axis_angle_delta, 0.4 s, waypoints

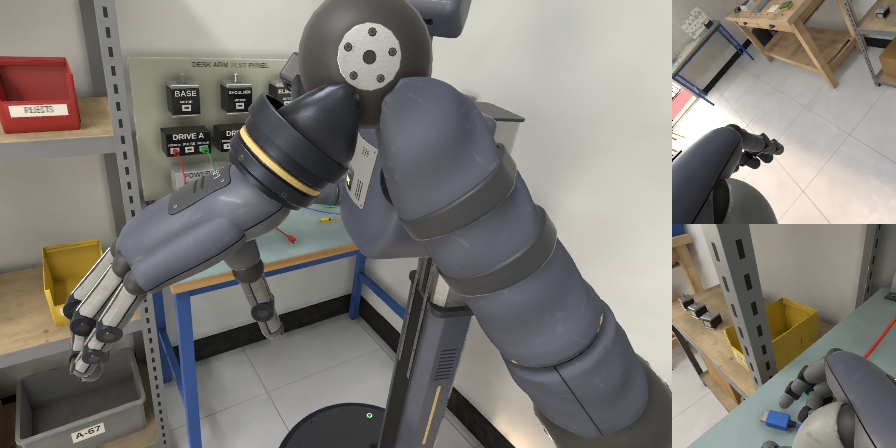R 440 -327 58, 46 49 -74, 73 -69 0, 19, tips 15 23 124, 15 71 125, 6 43 74, -10 40 66, -21 39 59. L 389 470 442, 0 0 -100, -100 0 0, 96, tips 15 12 123, 21 -106 124, 4 -106 125, -13 -107 122, -28 -104 102. Base. Camera 360 731 666, -24 -86 -46, -97 22 9

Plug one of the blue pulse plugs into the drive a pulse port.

right position: 1.5 -0.5 -1.6; rotation: -0.16 0.27 -0.95 0.1; gripper: 1.5; thumb: 0.0 0.1 0.0; index: 0.0 -0.2 0.0; middle: -0.1 0.0 0.0; ring: 0.1 0.0 0.0; little: 0.0 0.0 0.0
left position: 0.0 0.0 0.0
base: 0.0 0.0 0.0
